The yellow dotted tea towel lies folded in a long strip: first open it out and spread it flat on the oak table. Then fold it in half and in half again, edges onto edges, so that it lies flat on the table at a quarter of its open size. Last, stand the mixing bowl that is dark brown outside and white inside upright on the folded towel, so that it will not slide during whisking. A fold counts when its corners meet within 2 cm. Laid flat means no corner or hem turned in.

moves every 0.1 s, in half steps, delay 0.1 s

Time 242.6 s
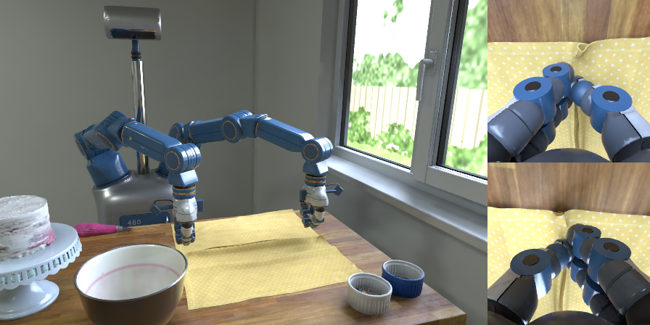C513 R460601465500600500472500596000t500494615i516507619m484507619e401537515 L552601492500600501528501404000t500507615i516496618m484494619e495537544

R500498502t500500499
hold
L500500500t500498499
Rt500503499i500498499m501497499
R499498504t500501500i499500500m501499500 L499498504498500500500t500501500i500498501m501498501
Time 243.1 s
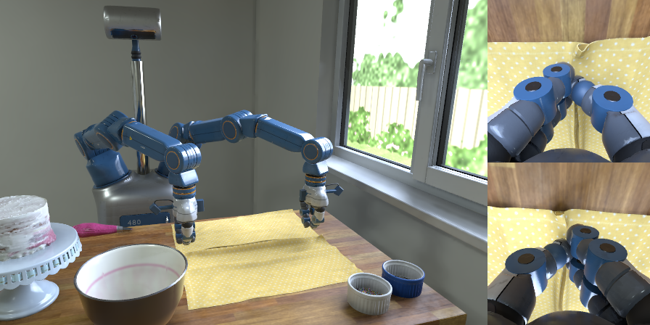C513 R460601465500600500472500596000t500493615i516507619m484507619e401537515 L552601492500600501528501404000t500508615i516496618m484493618e495537544

R496494516496500499500t500485504i500515504m501514504 L497494514496500499500t500515504i500483506m501484505
R494488527492500498500t500466504i500534503m500533503 L493488523492500498500t500534503i499464504m501466503
R492486533490502498500t500458501i500544499m500544499 L489484530490500498500t500541500i499456500m500462499
R491486537490502498500t500469498i500534496m500534496 L488484534490502498500t500531497
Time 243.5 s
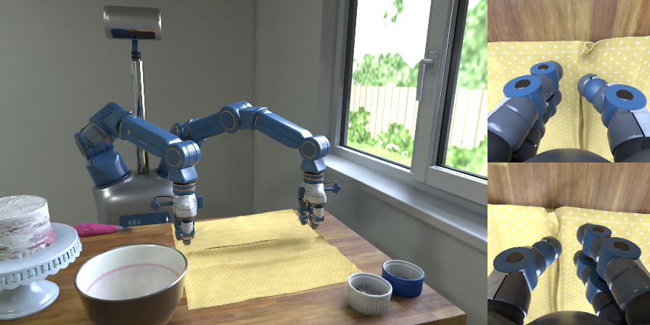C513 R460600469501600496472504596025t500475619i516523623m485521623e398530515 L551600496501600496528496404027t500527619i515480623m485476623e494529546

R492484541490500498500t500479496i500522495m500521495 L489484537491502496500t500519496m500483496
R492482545489500495500m500512495 L489482540489502495500i500486496m500487497
R491482549487502495500 L487480546486500497500t500505499m500492498
R488480553486502497500m500505499 L485482548484500496500
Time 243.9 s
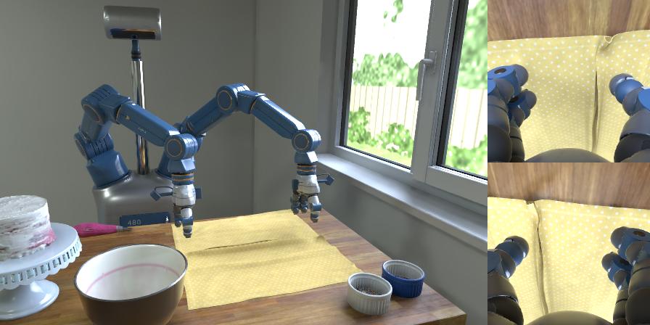C513 R458596478504599488474513596077t500449616i516549618m485548618e392517518 L548596504503599488526488404077t500551616i515452619m485452619e491514554

R488482559486502497500 L484484552484502496500m500497499
R488486561484502496500 L483484556484502496500
R487488563482500496500e488448542 L482488559482500496500
R487492565481500495500 L482494561481500495500
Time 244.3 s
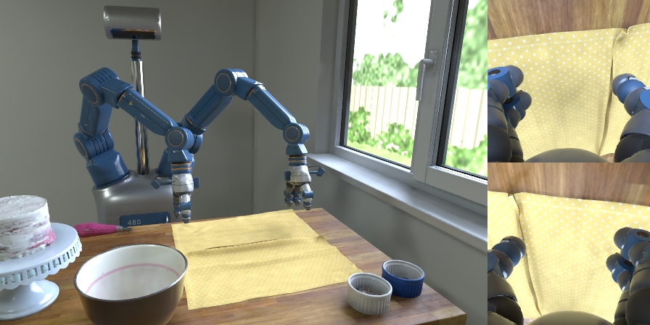C513 R455593491506597476475525594081t500447616i516551618m485551618e389504526 L544593515506597476525475406082t500553616i515448618m485449618e489501566

R487498565481500494500 L482498561481500495500
R487502563481500495500 L482500561481500495500
R487504563481500495500 L482504561481500494500
R487506565481500495500 L482508561481500495500
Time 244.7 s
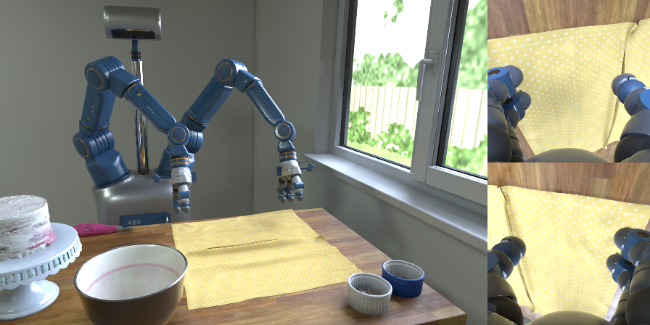C513 R453593505510592462476539589082t500447616i516551618m485552618e389494538 L540593529510592462524460411082t500553616i515448618m485448618e488492582

R487510563481500495500 L482512561481502495500
R488516561479500495500 L484516560479502495500
R487524556479502493500 L485524556479500495500
R488532551481502494500 L486532550481500495500
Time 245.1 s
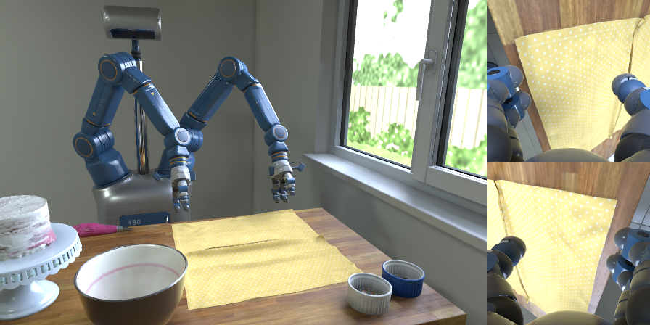C513 R450596518514584448478554581082t500447616i516551618m485552618e394489552 L536596542513584448522446419082t500553616i515448618m485448618e489490597

R490538541482500496500 L490538543482500496500
R493542529484500496500 L493540531485500494500
R496544518488502497500 L495542519487500495500
R498542510492502498500 L498542510490500498500
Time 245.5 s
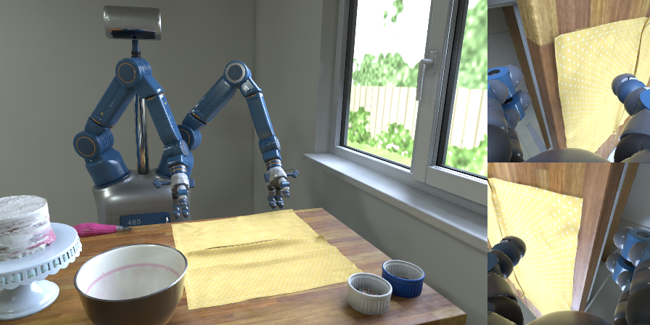C513 R448604526517577438480564574082t500447616i516551618m485552618e404492562 L534604550516577438520436426082t500553616i515448618m485448618e494493604

R500540502494500499500 L501540504494500499500
R501536496 L502536499
R502530492498500500500 L501532494499500498500
R502526492 L499526494
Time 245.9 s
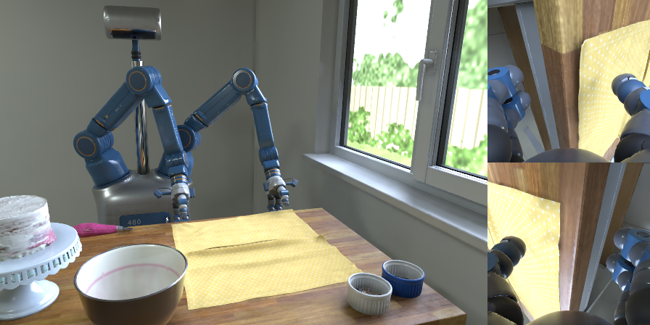C513 R448613526517574435481567572082t500447616i516551618m485552618e412499563 L534613550517574435519433429082t500553616i515448618m485448618e501500603

R502522492499500498500 L499522494
R501516494 L501516494
R501508496500500500500
L500500500498500500500
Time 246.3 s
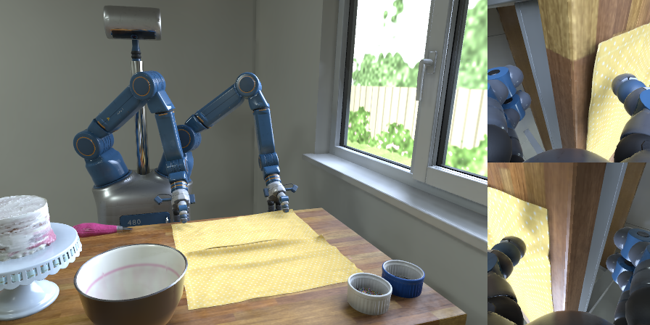C513 R448617525518573434482568571082t500447616i516551618m485552618e416503561 L535617549518574435519432429082t500553616i515448618m485448618e505504602

R498500501
L500500502
hold
R500502500 L500502500
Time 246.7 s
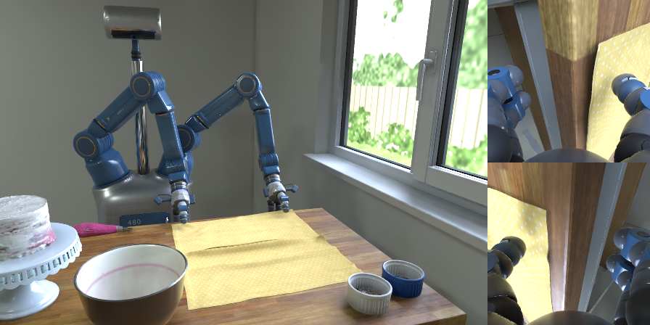C513 R448617525518574435481568571082t500447616i516551618m485552618e416503561 L534617549518573434519432429082t500553616i515448618m485448618e505505602

R500508500 L500508500
R500512500 L500514502
R500512500 L500514502
R500508500 L500510500
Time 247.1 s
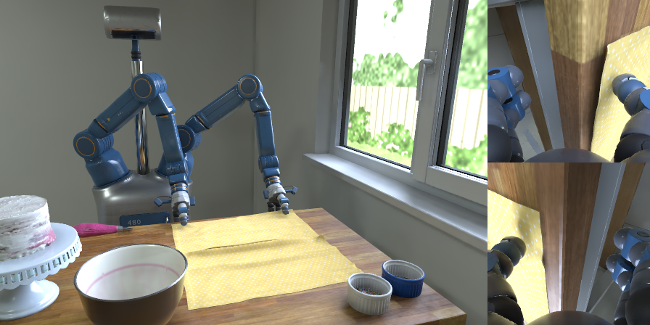C513 R448619525518574435482568571082t500447616i516551618m485552618e417505560 L534619549518573434519432429082t500553616i515448618m485448618e506506602

R500504502
R499502504 L500502502
R498502508 L498502508
R497500514 L497502512t500499500
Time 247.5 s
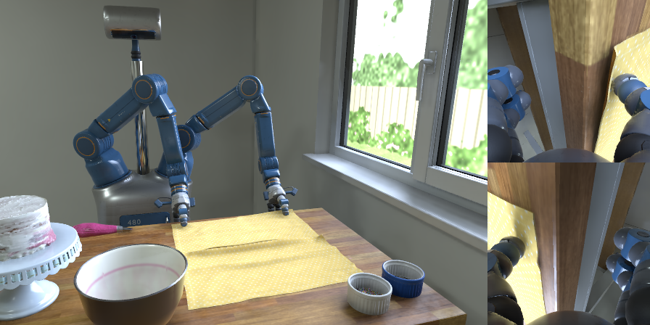C513 R448620525518573434482568571082t500446616i516551618m485552618e418506560 L534620549518573434519432429083t500554616i515448618m485448618e507507601

R495500519 L494500519
R492500525t500501501 L493500523
R492500527 L494500525t500498500
R493500529t500502501 L494500527
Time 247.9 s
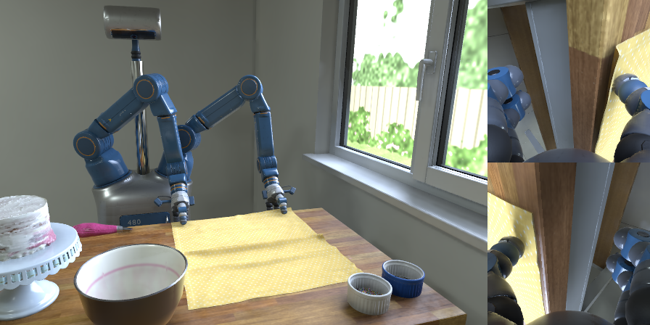C513 R447620530518573434481568571083t500446616i516551618m485552618e418505562 L533620553518573434519432430083t500554616i515448618m485448618e507507603

R494500527 L494500527t500497501
R492500525 L495500521
R495500519 L494500515
R497500512 L495502511t500497500
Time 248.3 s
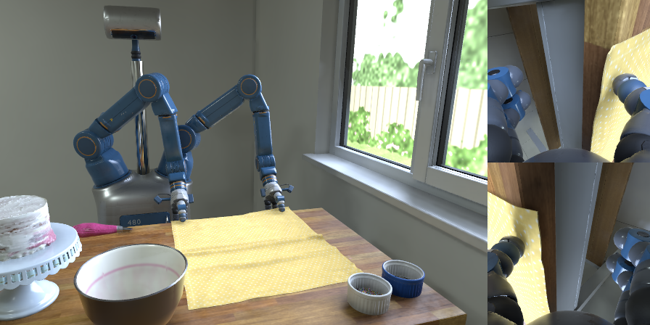C513 R445620535518573434481568571083t500446616i516551618m485552618e419505565 L532620559518573434519432430083t500554616i515448618m485448618e506506605

Rt500503500 L499502506
R500500502
hold
hold
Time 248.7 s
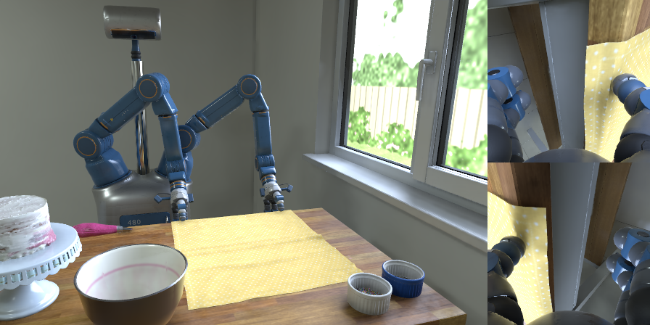C513 R445620536518573434482568571082t500447616i516551618m485552618e419505566 L532620560518573434519431430082t500553616i515448618m485448618e506506605

R500502500
Rt500502499
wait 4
R502494490t500507501i500496500m500497500 L502496492t500495500i500504500m500504500
R505488479m500496500 L504490484i500505500
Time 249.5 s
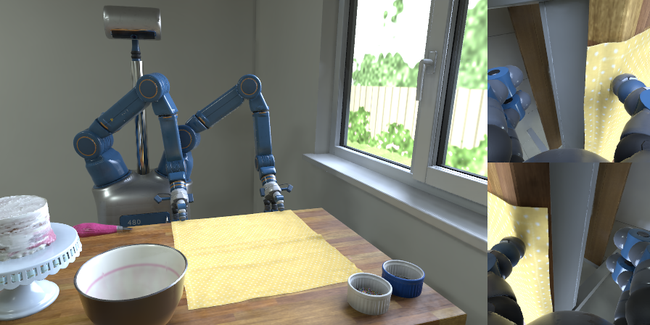C513 R445620536518573434482568571082t500447615i516551618m485552618e419505566 L532620560518573434519431430082t500553616i515448618m485448618e506506605

R508486467t500506501i500496500 L509486471t500495500m500505500
R511488463t500505500i500496500m500496500 L511486461t500495500i500505500m500505500
R510490465t500505500i500496500m500496500 L509488461t500495500i500505500m500505500
R509492469t500505500i500495500m500496500 L509492469t500495500i500505500m500505500
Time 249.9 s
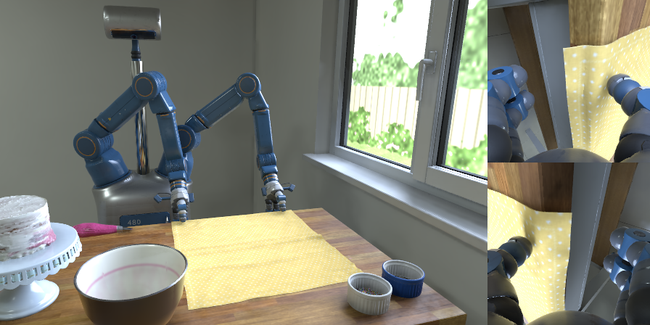C513 R447618530518574435481568571071t500454616i516547618m485548618e417503563 L533618554518573434519432429072t500548616i515453618m485453618e505504603

R505492479t500505500m500496500 L506492481t500495500i500505500m500505500
R502492490t500505500i500495500m500495500 L502492490t500495500i500505500m500505500
R500494498t500505500i500495500m500495500 L500492498t500495500i500505500m500505500
R500494502t500505500i500495500m500495500 L500494502t500495500i500505500m500505500
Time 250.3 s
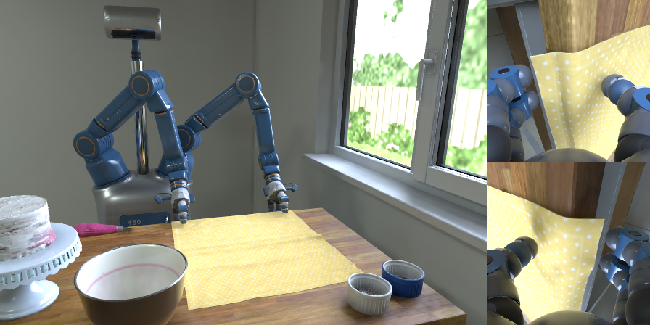C513 R448616525518574435481568571061t500459616i516543618m485544618e415502560 L535616549518573434519432429061t500542616i515458618m485458618e504504602

R500492502t500505500i500495500m500495500 L500494502t500495500i500505500m500505500
R499490504t500506500i500494500m500494500 L497492503t500495500i500505500m500505500
R499490504t500506500i500494500m500494500 L497490503t500495500i500505500m500505500
R499490504t500506500i500494500m500494500 L499490504t500495500i500505500m500506500
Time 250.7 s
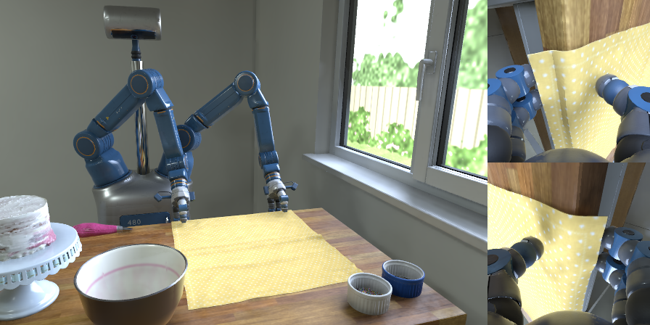C513 R448615526518574435482568571050t500465616i516537618m485538618e414501561 L534615550518573434519432429050t500536616i515463618m485463618e503502602

R499490504t500506500i500494500m500494500 L499490504t500495500i500505500m500505500
R497490503t500506500i500494500m500494500 L499490506t500495500i500505500m500506500
R497492505t500506500i500494500m500494500 L499490506t500495500i500506500m500506500
R499492506t500506500i500494500m500494500 L499492504t500495500i500506500m500506500
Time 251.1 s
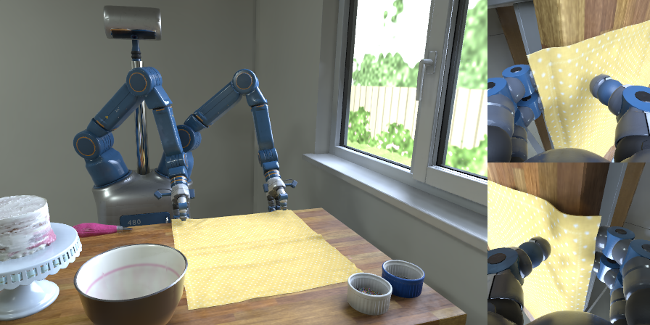C513 R448612527518574435481568571037t500472616i516531618m485532618e413499562 L534613551518573434519432429039t500531616i515469618m485469618e502501603

R499492504t500506500i500494500m500494500 L499492504t500495500i500506500m500506500
R499494504t500506499i500494499m500493499 L499492504t500495500i500506500m500506500
R499494504t500506499i500494499m500493499 L499494504t500495500i500506500m500506500
R499494504t500506500i500494500m500494500 L499496504t500495500i500506500m500506500
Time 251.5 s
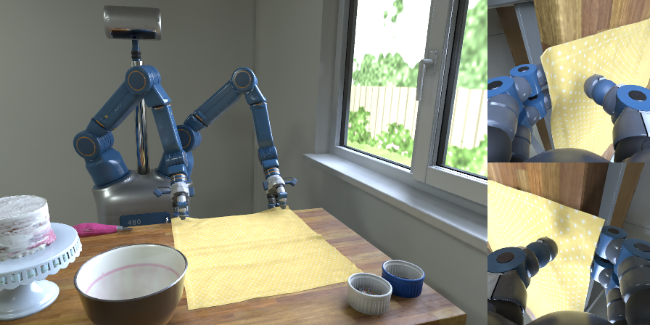C513 R447611527518574435482568571023t500479616i516524618m485525618e412498562 L534611551518573434519432429027t500525616i515475618m485475618e501499603

R499496504i500495500m500495500 L499496504t500495500i500506500m500506500
R499496506t500505500i500495500m500495500 L499496504t500494500i500506500m500506500
Rt500505500i500494500m500494500 L499498504t500494499i500506499m500507499
R499498504t500505500i500494500m500494500 L499500506t500494500i500507501m500508502
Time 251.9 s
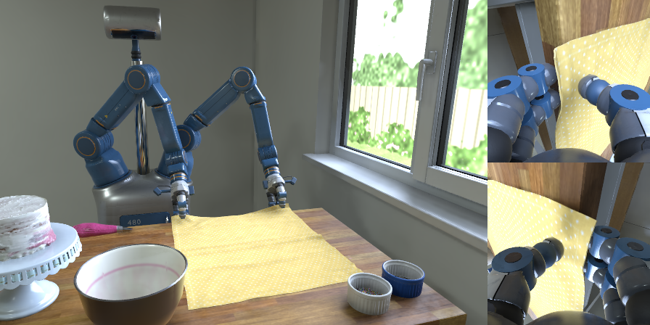C513 R447610528518574435481568571012t500484616i516519618m485519618e411497563 L534610552518573434519432429016t500520616i515481618m485482618e500499604

R499500504t500505500i500493502m500493502 Lt500495500i500508502m500508502
R499502506t500506500i500492502m500492502 L497500503t500495500i500508501m500508500
R499504506t500506500i500492500m500492500 L497502505t500495500i500508499m500508498
Rt500506499i500493498m500492498 L499502506t500495500i500507498
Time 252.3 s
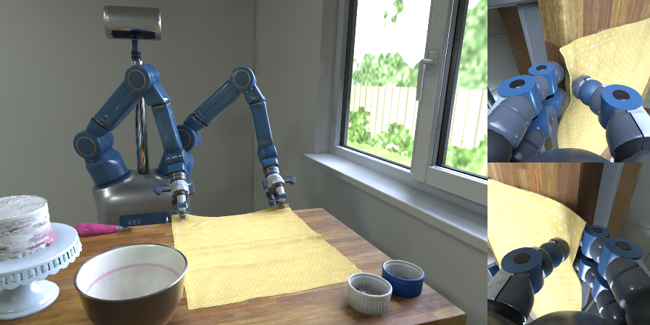C513 R447610529518574435482568571001t500490616i516513621m485514621e411497563 L533610553518573434519432429003t500513616i515487621m485488621e500499604

R499502504t500504499i500494498 L499502504t500494500m500504498
R499502504 L499502504t500494500
Rt500502499 Lt500494499
Lt500497498
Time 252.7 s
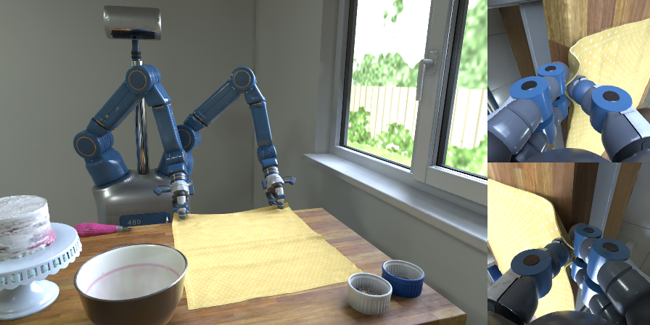C513 R447611530518574435481568571000t500493617i516509620m485510620e412498564 L533611554518573434519432429000t500509617i515492620m484493619e500499604

R498496500 L500496498t500499498m501501500
R499490498i499499500m500499500 L500490498t500495497i500501499m501500500
R501484496t500505497m500498499e490488508 L501482496t500492496i500503499m501502499
R501478494t500508496i499497499m500495498 L501478494m500503498
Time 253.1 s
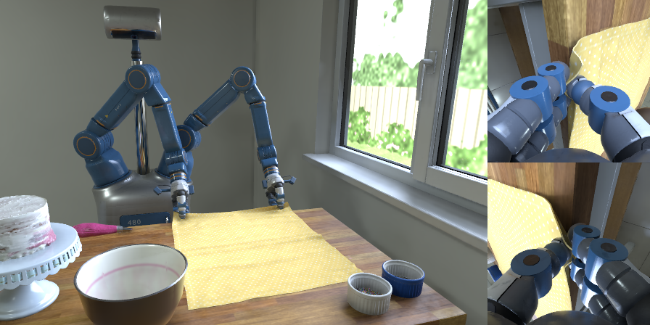C513 R447610530518574435481568571000t500492617i516509620m484510620e411497564 L533610554518573434519432429000t500508617i516492620m484491620e500498604

R501474494 L501476494
R501474494i499496498 L501474494t500493496i499504498
R501478494t500507496 L501478494
R501484496 L501484496m502502499
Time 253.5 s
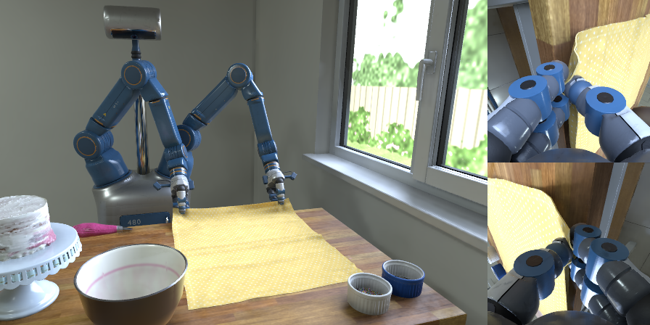C513 R447605529518574435481568571000t500494617i516509620m484510620e407494565 L534605553518573434519432429000t500506617i516491620m483493619e496495605

hold
R500498500 L500496500
hold
hold
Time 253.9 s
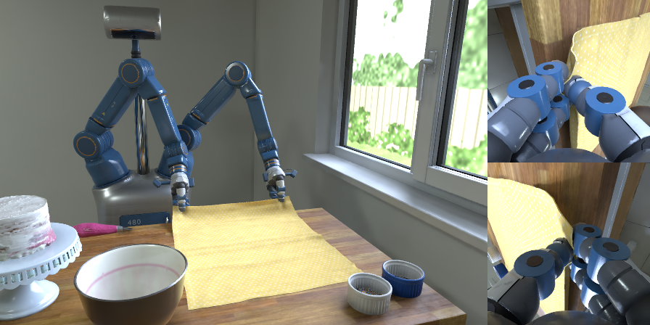C513 R447603528518574435481568571000t500494617i516509620m484510620e406492565 L534603552518573434519432429000t500506616i516491620m483493619e495494605

hold
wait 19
R500484500502500500500 L500486500504500501500
R500470500506500501500 L498470500508500502500
R500460502510500502500 L496458499508500502500
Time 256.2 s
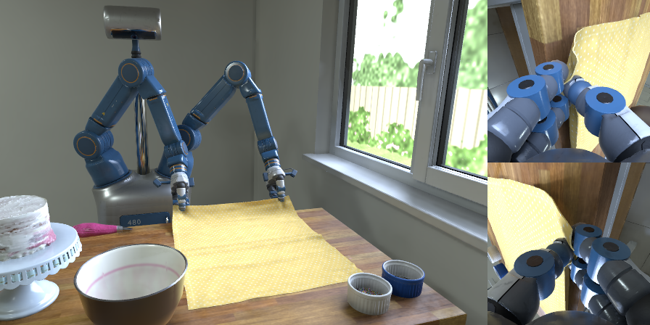C513 R447602528517574435481567571000t500494617i517509620m483510620e405491565 L534602552517574435519433429000t500506616i516491620m483493619e493493605

R500454500510500502500 L498454500509500504500
R502448500512500503500 L500448502511500505500
R501442502514500503500 L500442502514500503500
R499436504513500505500 L498434501514500503500
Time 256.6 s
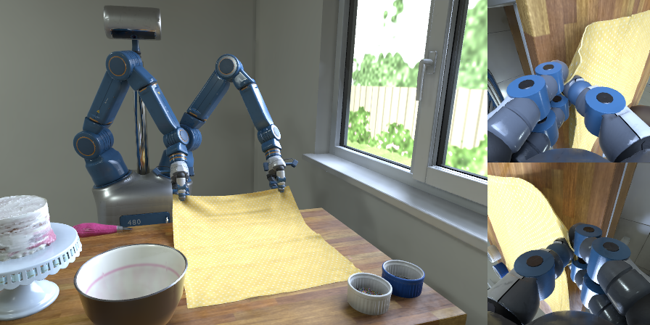C513 R448592528516579441480561576000t500495617i517509620m483510620e394485563 L533592552515579441521439424000t500506616i516491620m483493619e485486606

R499430506515500506500 L497428503516500504500
R498424508518500504500 L498424508517500506500
R498420510518500504500 L498422510517500506500
R498422510515500506500 L497424512517500506500
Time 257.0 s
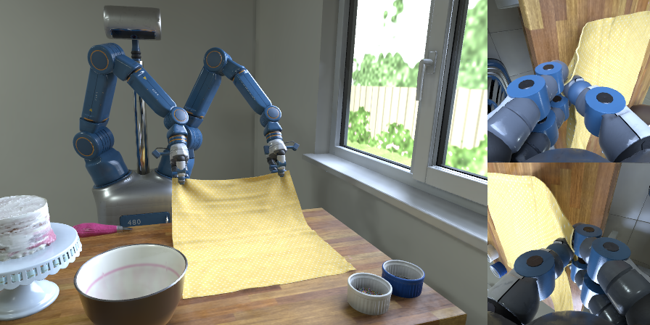C513 R447577530514586450478551583000t500495617i517509620m483510620e381480560 L533576553513585450522448417000t500505616i516491620m483493619e473481609

R498428510515500506500 L497428512516500504500
R497436512514500503500 L497436512516500504500
R497440512512500503500 L497442512513500505500
R496446509511500505500 L498448510511500505500e480496497
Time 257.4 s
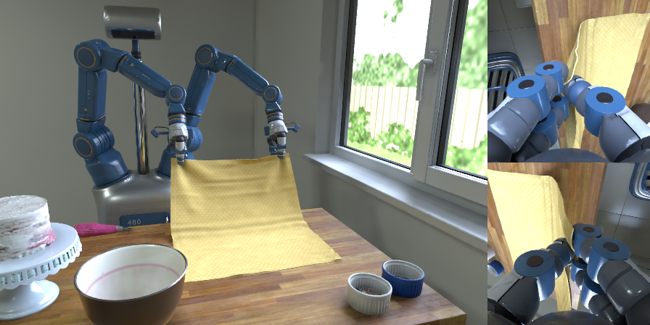C513 R447561532511591461477541588000t500495617i517509620m483510620e371478559 L532561555511591460523459412000t500505616i516491620m483493619e466478611

R498454510510500502500 L498454510510500502500
R498462508508500502500 L498460508508500502500
R498466508508500502500 L499466506506500501500
R499472506506500501500 L499474506506500501500
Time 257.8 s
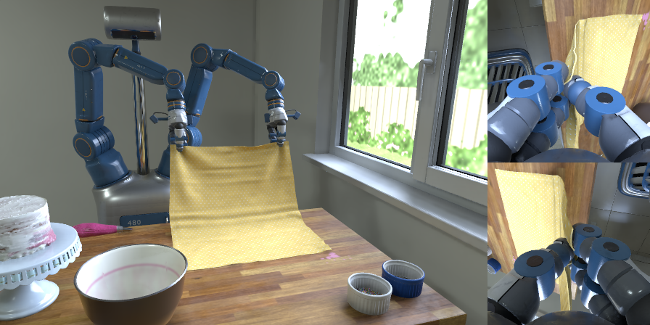C513 R446550534509594467476534591000t500495617i517509620m483510620e367478559 L532550557509594467524466409000t500505616i516491620m483493619e462477611

R499480504504500501500 L499480504504500501500
R500490502 L500488502
R500496502
hold
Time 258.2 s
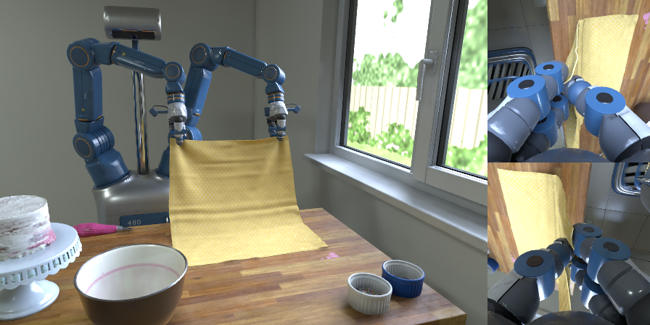C513 R446546535509595471476531592000t500495617i517509620m483510620e366477559 L532546558508595470524469408000t500505616i516491620m483493619e461477611

R500500500 L500500500
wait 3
R499500498
hold
hold
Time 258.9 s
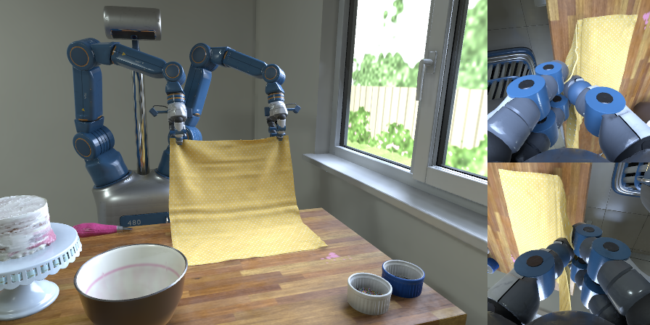C513 R446546535509595471476531592000t500495617i517509620m483510620e366478559 L532546558508595470524469408000t500505616i516491620m483493619e461477611

hold
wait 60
R502504492503500503500 L502504490504500501500
R504508482505500503500 L503508480506500501500
R506512473508500502500 L506512473507500504500
